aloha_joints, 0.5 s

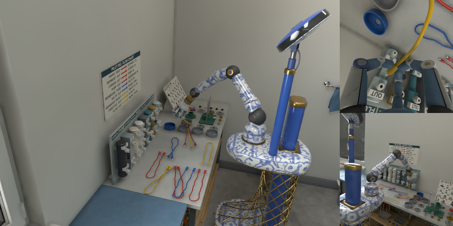R joints 38 39 23 98 -6 15 -112, 651 -173 186, 54 1 -84, -6 100 -3, 7, tips 0 -15 132, 7 7 130, -5 9 130. Torso joints 593. Base. Camera 151 1779 1158, 25 -87 -43, -96 -28 2
[0.664, 0.686, 0.405, 1.703, -0.105, 0.263, -1.960, 0.05, 0.000, -0.015, 0.132, 0.007, 0.007, 0.130, -0.005, 0.009, 0.130, 0.593, 0.000, 0.000, 0.000]

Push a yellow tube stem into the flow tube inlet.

[0.492, 0.971, 0.286, 1.543, -0.197, 0.118, -1.939, 0.10, 0.000, 0.009, 0.112, -0.017, -0.009, 0.103, 0.017, -0.010, 0.103, 0.593, 0.000, 0.000, 0.000]
